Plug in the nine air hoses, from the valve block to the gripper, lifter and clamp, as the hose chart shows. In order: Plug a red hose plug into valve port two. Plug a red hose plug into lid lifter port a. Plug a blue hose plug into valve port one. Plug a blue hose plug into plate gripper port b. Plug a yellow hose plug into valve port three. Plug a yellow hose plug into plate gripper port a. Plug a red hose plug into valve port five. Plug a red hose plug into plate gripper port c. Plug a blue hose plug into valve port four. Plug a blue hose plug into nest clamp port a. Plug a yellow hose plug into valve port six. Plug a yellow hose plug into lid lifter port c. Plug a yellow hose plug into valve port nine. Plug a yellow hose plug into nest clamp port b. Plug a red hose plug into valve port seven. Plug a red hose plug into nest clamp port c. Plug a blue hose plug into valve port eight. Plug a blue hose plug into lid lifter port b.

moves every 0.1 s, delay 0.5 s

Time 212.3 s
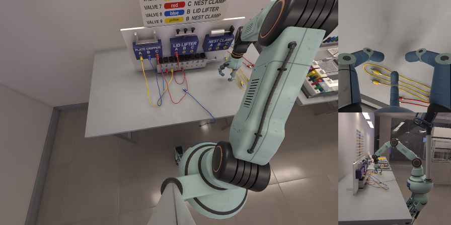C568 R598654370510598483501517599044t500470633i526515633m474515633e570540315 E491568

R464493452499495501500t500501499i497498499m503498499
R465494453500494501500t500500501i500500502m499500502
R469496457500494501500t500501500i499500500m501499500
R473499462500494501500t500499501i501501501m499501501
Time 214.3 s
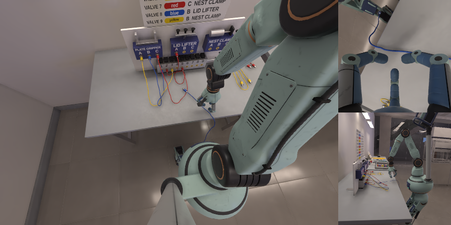C568 R559653317513598485480517596030t500477633i520512633m480512632e550514287 E491568

R500508500500499500500
R500516500500497500500
R499519500500497500500
R499518500500498500500
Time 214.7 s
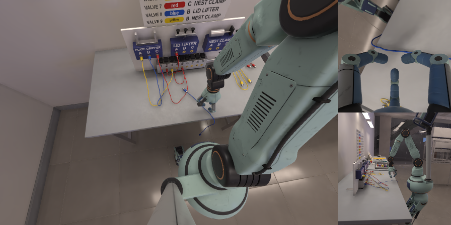C568 R559653317513598485480517596030t500477633i520512633m480512632e550514287 E491568

R499515500
R500512500501499500500
R500509500
R500506500
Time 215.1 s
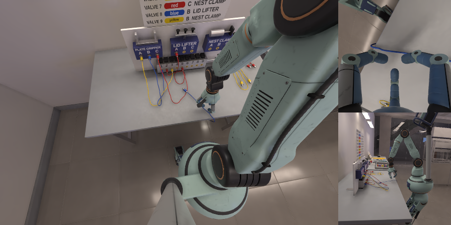C568 R559656317513598485478517596030t500477633i520512633m480512632e550516290 E491568

R500503500
hold
hold
hold
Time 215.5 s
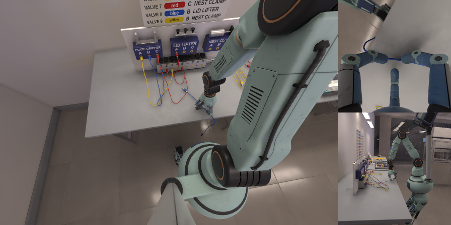C568 R558663317514598486476517596030t500477633i520512633m480512632e550520296 E491568

hold
hold
hold
R500502500
